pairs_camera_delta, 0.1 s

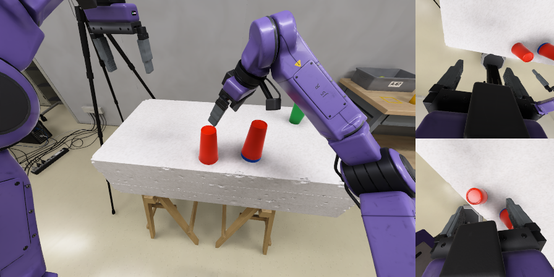R 51 -76 447, -31 49 81, 67 -50 55, 94. L -204 -188 394, 0 75 67, 99 8 -9, 94. Camera 1478, 0 -75 -67

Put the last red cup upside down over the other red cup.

R: position x=-40 y=+14 z=+9 rotation rx=+0.1 ry=-0.1 rz=+0.2 | L: position x=+0 y=+0 z=+0
